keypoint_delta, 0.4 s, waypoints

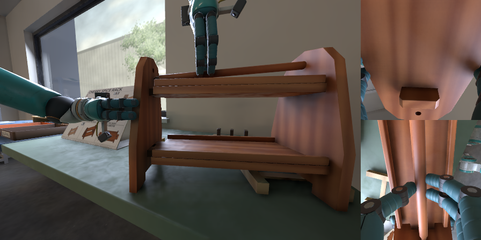R 54 -83 277, 5 100 0, -11 0 -99, 10, tips 0 -14 145, 12 13 146, -12 14 146. L -80 3 294, 99 -1 -12, 12 0 99, 126, tips 0 79 143, 12 -81 142, -12 -75 145. Base. Head 14 6. Camera 158, 0 10 99, 100 0 0

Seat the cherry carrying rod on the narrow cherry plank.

R506490500487500490489500510t500514494i500488496m500489496 L499500500501500500501500500t500474507i500515506m500528507 B500500500
